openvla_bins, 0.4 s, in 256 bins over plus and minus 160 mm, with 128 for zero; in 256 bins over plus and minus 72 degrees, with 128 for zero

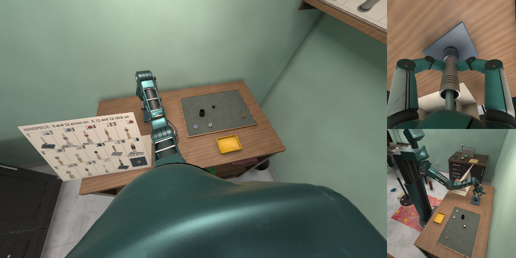R -251 -137 769, 0 51 86, 65 65 -39, 25, tips 0 -22 137, 16 9 137, -18 11 137. Base. Camera 1494, 0 -52 -86

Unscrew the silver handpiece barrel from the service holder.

128 127 127 128 87 60 13 128 136 123 119 123 122 136 123 122 128 128 128
